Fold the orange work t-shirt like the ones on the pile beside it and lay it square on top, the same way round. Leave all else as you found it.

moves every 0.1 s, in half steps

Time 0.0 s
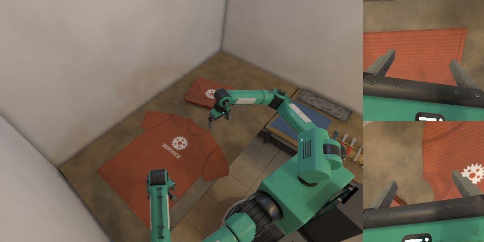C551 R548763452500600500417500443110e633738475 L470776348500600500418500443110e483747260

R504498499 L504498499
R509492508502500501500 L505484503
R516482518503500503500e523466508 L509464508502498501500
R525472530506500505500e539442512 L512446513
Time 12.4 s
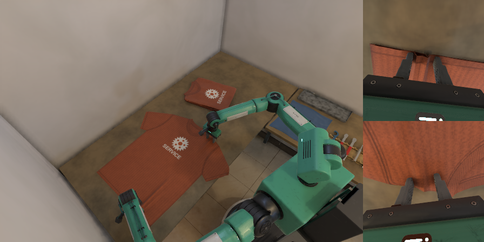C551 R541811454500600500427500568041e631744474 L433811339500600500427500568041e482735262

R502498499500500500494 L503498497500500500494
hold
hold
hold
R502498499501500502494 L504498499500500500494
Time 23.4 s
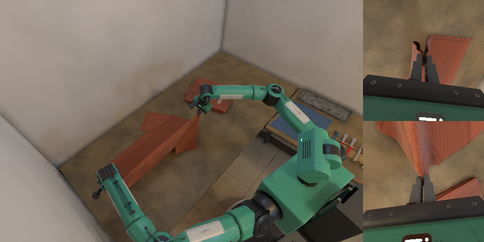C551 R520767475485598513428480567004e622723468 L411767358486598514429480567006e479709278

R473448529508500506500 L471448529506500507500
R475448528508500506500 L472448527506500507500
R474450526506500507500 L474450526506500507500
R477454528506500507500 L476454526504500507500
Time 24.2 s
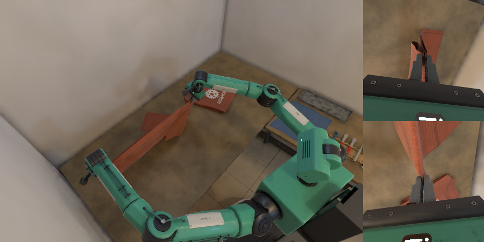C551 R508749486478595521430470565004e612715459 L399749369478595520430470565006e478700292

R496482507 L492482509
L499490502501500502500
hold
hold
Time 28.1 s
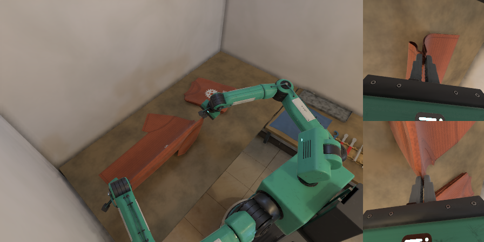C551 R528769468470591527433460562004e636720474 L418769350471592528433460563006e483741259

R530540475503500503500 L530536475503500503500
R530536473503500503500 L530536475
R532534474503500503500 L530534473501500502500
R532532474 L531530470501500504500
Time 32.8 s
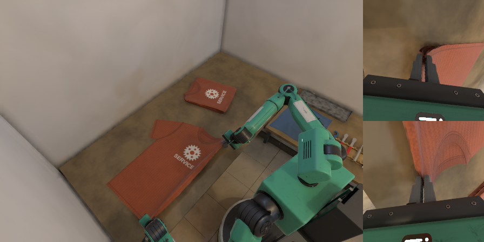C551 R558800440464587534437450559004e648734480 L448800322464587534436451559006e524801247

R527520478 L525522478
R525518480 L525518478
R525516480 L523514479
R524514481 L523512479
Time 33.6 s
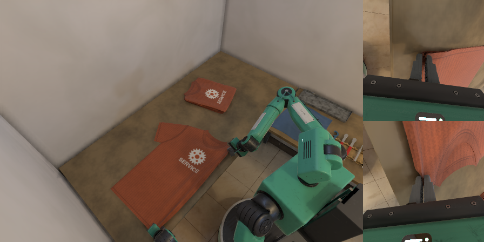C551 R567807432463586534437450559004e649740480 L457807314464587534437450559006e539806244

hold
hold
hold
R502496499500500500515 L502496499501500502504
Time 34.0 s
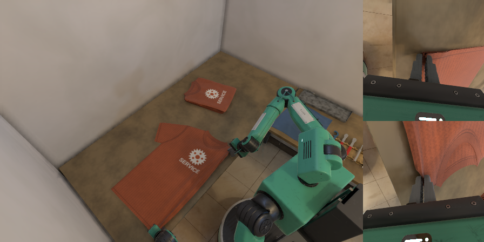C551 R568808431464587534437450559004e648739480 L458808313464587534437450559006e540807243

R503492497501500502520 L503492497501500502517
R505490496 L505490496
R505490496500500500500 L505488496
hold
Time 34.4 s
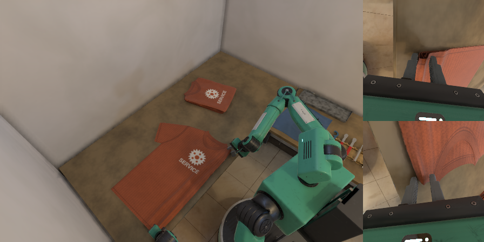C551 R568806431463586534437450559024e649739480 L458806313463586534437450559023e540806243

hold
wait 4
R500498500
hold
hold
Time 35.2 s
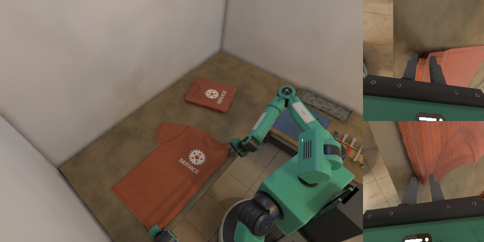C551 R568806431463587534437450559024e648739480 L458806313463587534437450559023e540806243

hold
R512490490498500499505 L512488492498500499505
R520480484497500497500 L518480484497500497500
R519472486497500497500 L518472484496500495500
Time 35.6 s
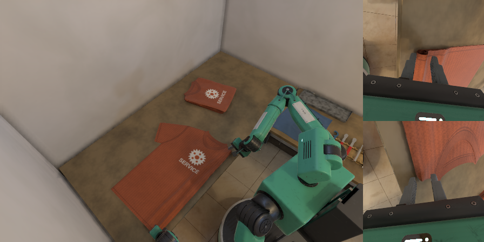C551 R570804429465588533436452560029e649737480 L461804311465588533436452560028e540805242

R512468490494500495504 L512466490494500493504
R502460499491500492500 L504458499491500492500e454458486
R496454507491500490504 L495452506491500492504e441434476
R491452511491500490500 L491450511491500490500e432420474
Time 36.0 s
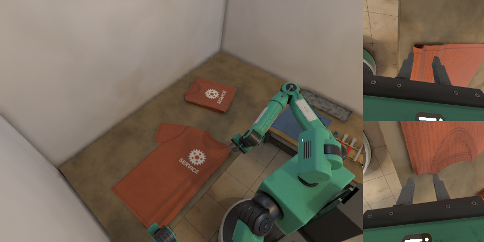C551 R570795429470591528433459562037e650732480 L460795311470591528433459563036e532797239

R487452514491500490504 L487452514491500490504e428418483
R484460517491500490500 L484458517491500490500e432432497
R482472518491500492500 L483470520491500492500e442450507
R489484512 L489482514
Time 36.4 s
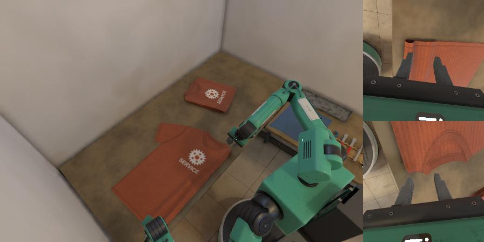C551 R566787433476595522431468565041e651727480 L456787315476595521431468565040e518782237

hold
hold
L503498497500500500500
R499498502500500500505 L501496502499500498506
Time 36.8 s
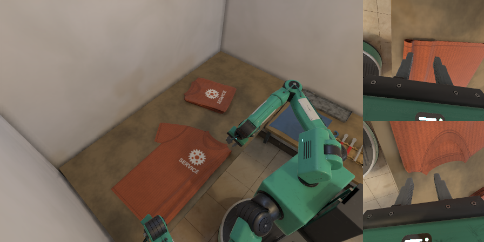C551 R566787433476595522431468565041e651726480 L456787315477595521431468565040e516781237

R485490513497500497500 L487490514497500497500
R469480524494500493500 L473482529494500495500
R460478533494500493500 L466478539494500493500
R455480538494500493504 L461480545494500493503
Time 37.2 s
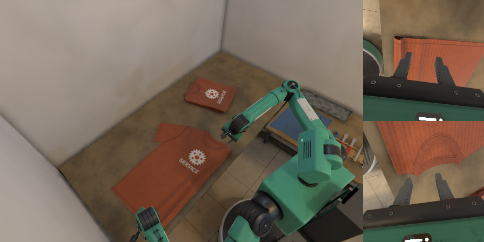C551 R558784438481596518429474566050e648725479 L450784321481597518429474566049e507774241

R451482539494500493500 L458480548494500493500
R450482542492500494503 L456482548494500493503
R448486544492500494500 L454484551492500494500
R449490546494500493503 L454488551492500494503
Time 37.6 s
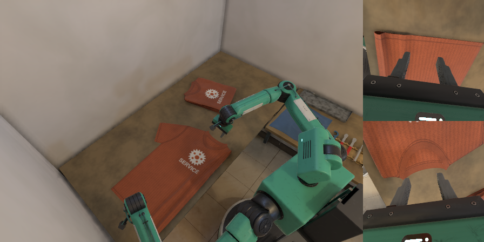C551 R547781448486598512428482567056e642726477 L439781332487598512428482567055e493758248

R452494543494500493500 L454492549494500493500
R454496543494500493500 L455496546494500493500
R455502545494500493500 L455502545494500493500
R453508547494500493505 L453508545494500495505
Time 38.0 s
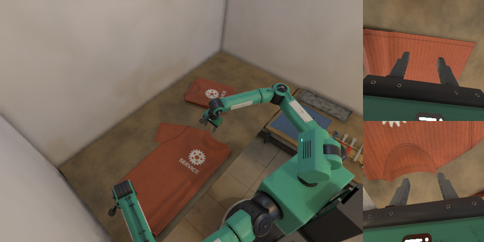C551 R536781457492599507427490568061e633727474 L428781342492599507427490568060e483740259

R453516547494500495500 L451514548496500495500
R455520545496500495500 L455518546496500495500e468434576
R458522541496500495500 L460522541494500495500
R463526536497500497504 L467526537494500495505
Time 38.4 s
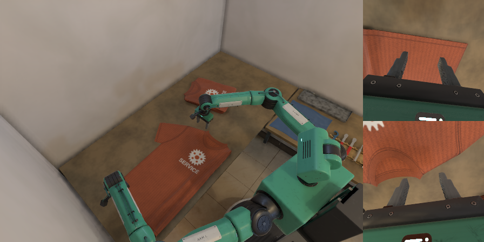C551 R525786467497600503427496568065e622731469 L418786352497600502427496568065e477725274

R472528527497500497500 L475526528497500497500
R481528520497500497500 L481526520497500497500e486476558
R489530514497500497500 L489528512497500497500e491480546
R496532507 L494530508e494484537
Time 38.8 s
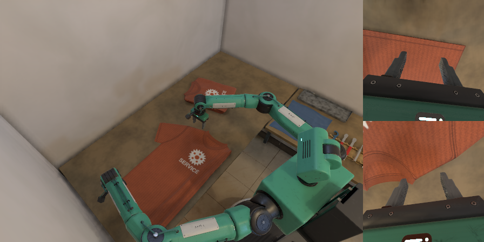C551 R521793471500600500427500568065e615735465 L414793356500600500427500568065e474719285

R499534504 L497534503e496490528
R501536502501500502504 L498534501e495496524
R501534502 L501534502
R501532502 L502532499
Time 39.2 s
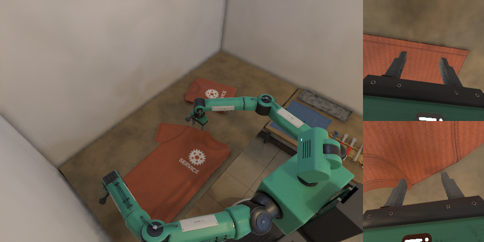C551 R520801472499600500427499568069e614739465 L413801357500600500427500568065e473718289

R502520499500500500497 L502518499
hold
L504496499
hold
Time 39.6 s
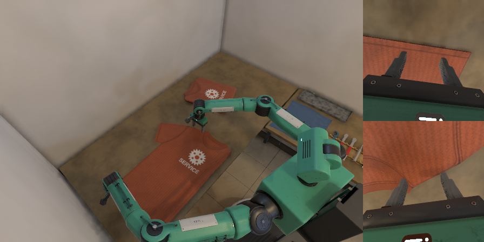C551 R520802472500600500427500568066e614741464 L413803357500600500427500568065e473719290

hold
hold
R498502501 L504502499
R496508501 L503506497e498496513
R494512502 L501510496e498494515
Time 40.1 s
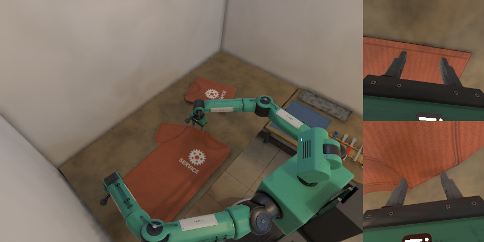C551 R520803472500600500427500568066e613741464 L413804356500600500427500568065e473719290

R493514504 L501512496e497496518
R495514504 L501514496e498498515
R496516501 L501514496e497498518
R498516501 L503514497
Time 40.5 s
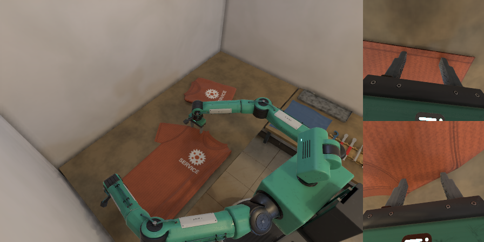C551 R518807473500600500427500568066e611743462 L413808356500600500427500568065e472718292

R502516499 L504514499
R504512499 L504512499
R504510501 L504508499
R502506501
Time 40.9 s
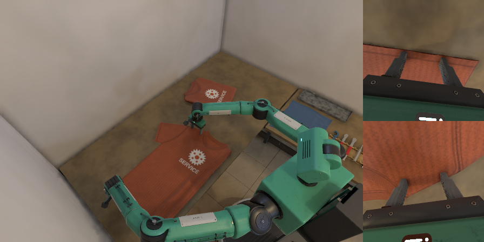C551 R518810473500600500427500568066e611745462 L413811356500600500427500568065e472719293

hold
hold
R503498497500500500493 L502500499500500500493
hold
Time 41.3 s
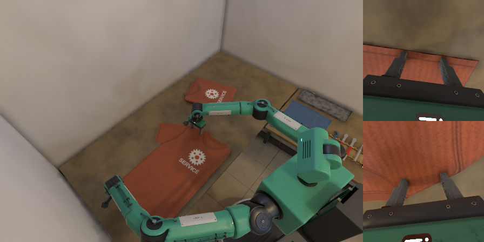C551 R518811473500600500427500568063e610745462 L413811356500600500427500568065e472719293

hold
hold
R502498499500500500494 L504498499500500500494
hold
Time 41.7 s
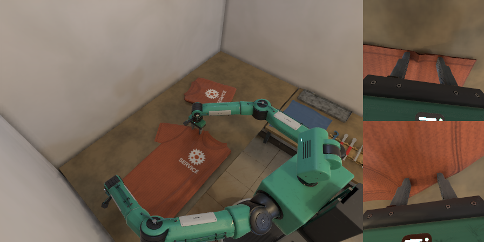C551 R518811473500600500427500568053e610745461 L413811356500600500427500568053e472719293

L502500499
hold
R502500501
R502500501500500500494 L504500499500500500494
hold
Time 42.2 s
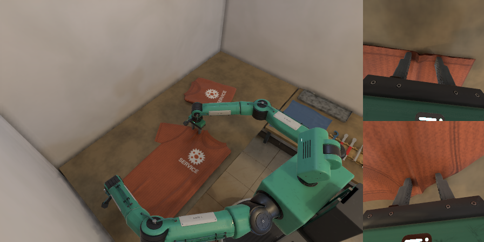C551 R518811473500600500427500568047e610745461 L413811356500600500427500568047e472719293

hold
hold
R503498497501500502494 L502500499500500500493
hold
R502500499
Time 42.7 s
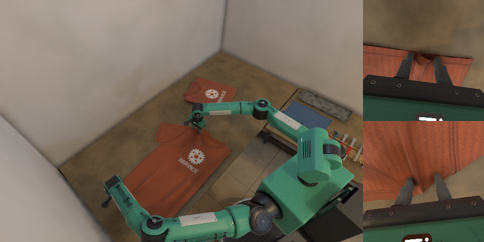C551 R518811473499600500427499568041e611745462 L413811356500600500427500568040e472719293

hold
hold
R502498499500500500493 L504500499500500500494
hold
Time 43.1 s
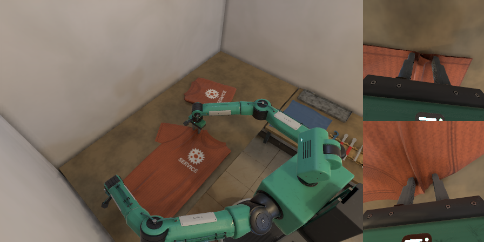C551 R518811473499600500427500568035e610745462 L413811356500600500427500568034e472719293

hold
hold
R502500499500500500495 L502500499500500500494
hold
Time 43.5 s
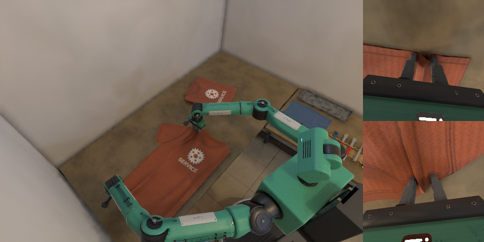C551 R518811473500600500427500568030e610745461 L413811356500600500427500568029e472719293

hold
R502500499500500500493 L504500499500500500494
hold
hold
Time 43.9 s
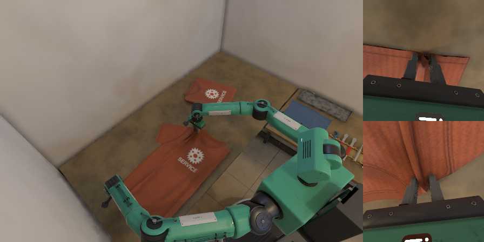C551 R517811473500600500427500568023e610745461 L413811356500600500427500568023e472719293

R504500501500500500494 L501500498500500500494
hold
hold
R502500499502500499493 L504500499500500500493
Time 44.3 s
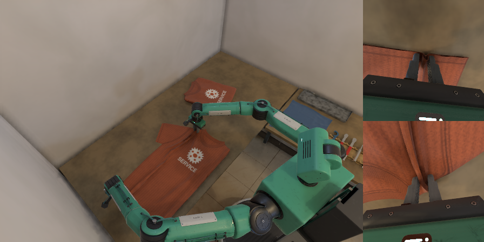C551 R518811473500600500427500568012e610745461 L413811356500600500427500568011e472719293

hold
hold
R504500499501500502496 L504500499500500500497
L504500499500500500497
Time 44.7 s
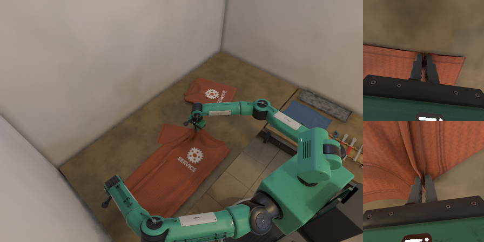C551 R518811473500600501427499568008e610745461 L413811356500600500427500568007e472719293

hold
hold
hold
L501500498
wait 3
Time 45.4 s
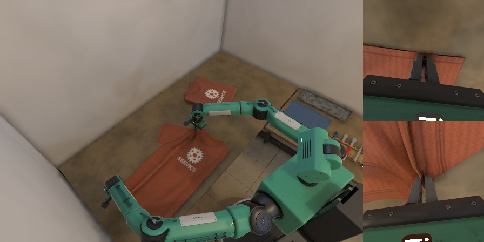C551 R518811473499600501427499568008e611745462 L413811356500600500427500568007e472719293

hold
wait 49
Le499488519
Le501478525
R504498501 L504498499e502478522
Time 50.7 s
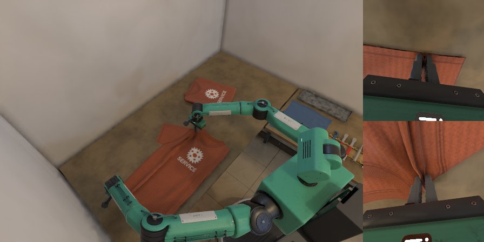C551 R518811473499600501427499568008e611745462 L413811356500600500427500568006e472716295

R506488498 L505488494e501486512
R507476496 L504478493
R511466495 L506468492500500500495
R513462494 L510462491
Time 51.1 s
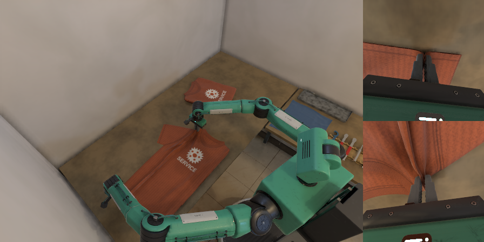C551 R519806472499600501427499568008e612743463 L413806354501600500427500568004e473713294

R514462492 L511462488
R516462489 L511462488
R517460487 L514462485
R521458486 L516460483
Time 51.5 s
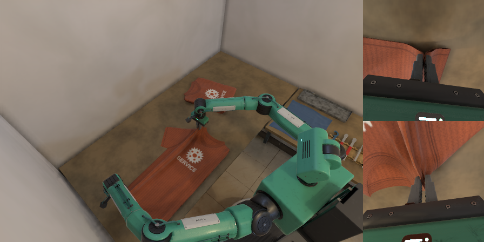C551 R522798470499600501427499568008e615739465 L416799352500600500427500568004e475711288

R524458483 L520458482
R525456478 L521456479
R528456475 L524458476
R530456475 L526456476
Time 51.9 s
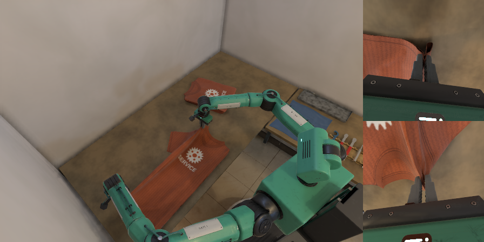C551 R527789465499600501427499568008e621734468 L420790347500600500427500568004e478710279

R532456474e519470509 L528456473
R531456472 L528456473
R532454474 L529456471
R533456472 L529456471e515506464
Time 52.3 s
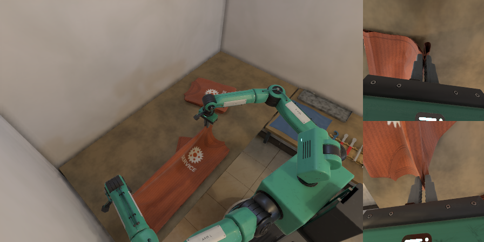C551 R534779459499600501427499568008e626727471 L426781342500600500427500568004e482713269

R533456472 L531456472
R535458469 L533456472
R537458468 L533458470
R537458468 L532460468
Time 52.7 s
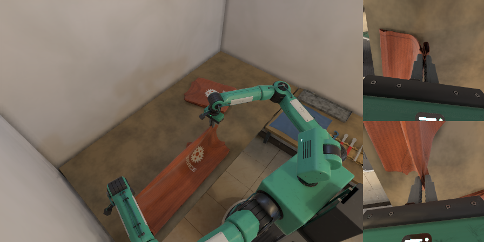C551 R541771453499600501427499568008e632722473 L432772336500600500427500568004e485716260

R537460468 L534460467
R537462468 L534460467
R537464468 L534462467
R535464469 L532464468
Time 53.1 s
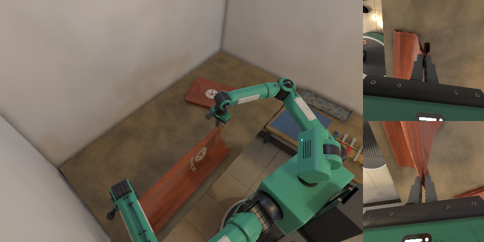C551 R548763446499600501427499568008e637718474 L439764330500600500427500568004e491712254

R535466469 L532466468
R535468469 L532468468
R535468469 L533468470
R535468471 L533470472
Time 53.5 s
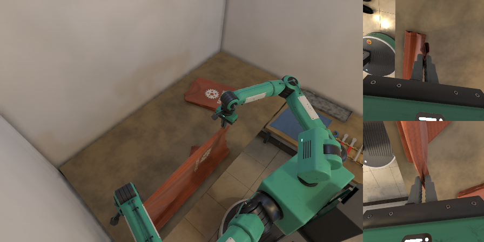C551 R555756439499600501427499568008e641714474 L446758323500600500427500568004e499705248

R533472472 L531472472
R532474474 L530474473e532474482
R530474475 L528474473
R530476475 L526476476
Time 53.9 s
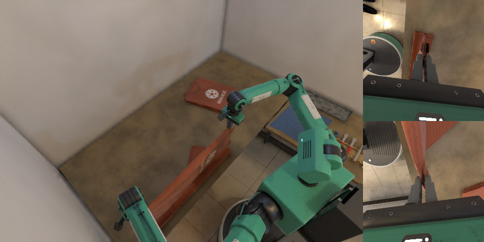C551 R561750434499600501427499568008e644711474 L452753317500600500427500568004e507700243

R528480475 L524480476
R525482478 L523482479
R524482481 L522484481
R520486484 L520486484
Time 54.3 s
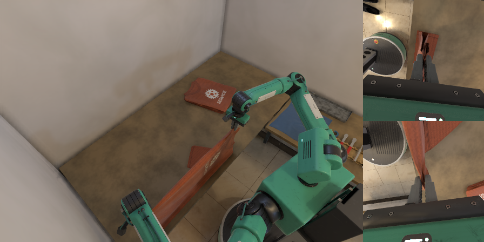C551 R566747429499600501427499568008e646708474 L456750313501600500427500568004e513697240

R514492492 L514490490
hold
hold
hold
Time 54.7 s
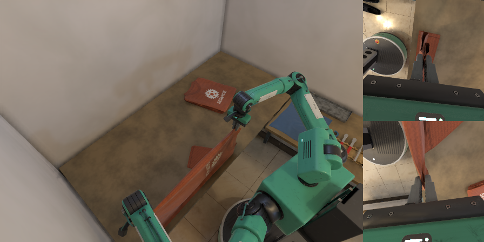C551 R567746429499600500427499568008e647708474 L457749313501600500427501568004e514697239

hold
hold
hold
hold
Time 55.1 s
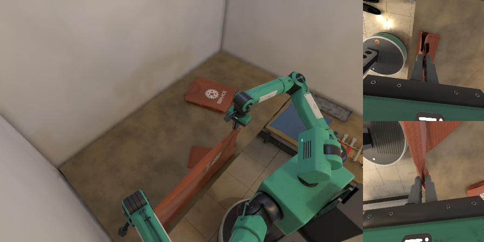C551 R567746429499600500427499568008e647708474 L457749313501600500427501568004e514697239

hold
hold
hold
hold
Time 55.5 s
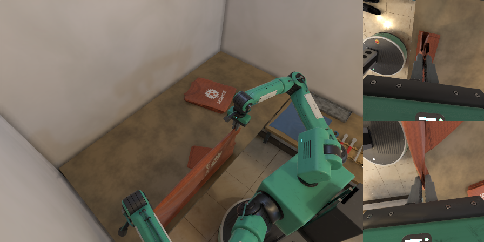C551 R567746429499600500427499568008e647708474 L457749313501600500427501568004e514697239

hold
hold
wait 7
R501506502 L500504500
R497514505 L499512502
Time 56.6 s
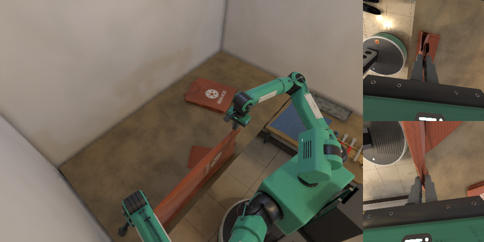C551 R567747429499600500427499568008e647708474 L457750313501600500427501568004e514697239

R494518508 L495518506
R494518508 L493518506
R494518508 L494516508
R493518510 L494516508
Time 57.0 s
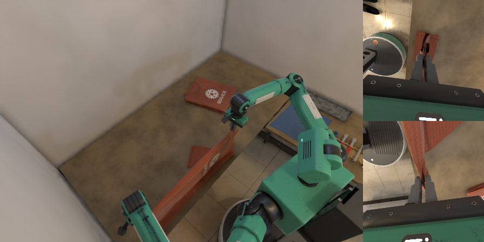C551 R565752431500600500427499568008e646711475 L455754315501600500427501568004e512699240

R489518512500500500500 L492516509
R487520514498502499500 L489516512498500501500
R486518517 L486516515
R485518519499500498500 L484516517498500499500
